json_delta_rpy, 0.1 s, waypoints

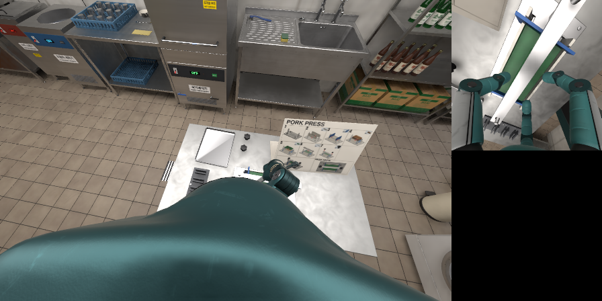R 339 -146 130, 3 -1 -100, -100 -1 -3, 64, tips 0 -41 152, 34 20 152, -35 20 152. Base. Camera 94 11 811, 47 8 -88, 17 -99 0

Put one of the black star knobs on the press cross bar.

{"arm": {"position": {"x": 29.6, "y": 5.1, "z": 30.0}, "rotation": {"roll": 0.2, "pitch": 0.1, "yaw": 0.0}, "thumb": {"thumb_x": 0.0, "thumb_y": 0.0, "thumb_z": 0.1}, "index": {"index_x": 0.3, "index_y": 0.5, "index_z": 0.0}, "middle": {"middle_x": 0.0, "middle_y": -0.2, "middle_z": 0.1}}, "base": {"forward": 0.2, "left": 0.0, "turn_left": 0.0}}
